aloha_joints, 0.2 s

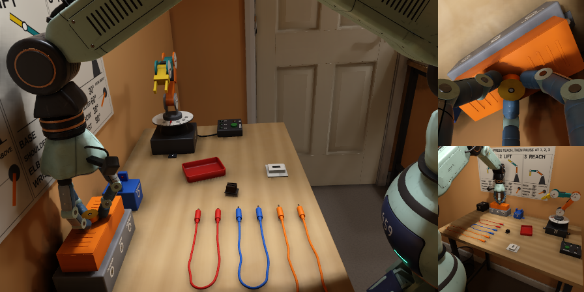R joints -5 44 67 -1 61 -21, 608 55 102, -1 0 -100, 90 44 -1, 22, tips 0 -19 146, 17 9 146, -16 9 146. Torso joints 265. Base. Camera 371 509 433, 3 -90 -43, -100 0 -6
[-0.088, 0.767, 1.163, -0.015, 1.072, -0.364, 0.15, 0.000, -0.019, 0.146, 0.017, 0.009, 0.146, -0.016, 0.009, 0.146, 0.265, 0.000, 0.000, 0.000]

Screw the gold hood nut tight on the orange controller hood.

[-0.087, 0.771, 1.154, -0.011, 1.079, 0.022, 0.05, 0.000, -0.011, 0.143, 0.008, 0.004, 0.141, -0.007, 0.004, 0.141, 0.265, 0.000, 0.000, 0.000]
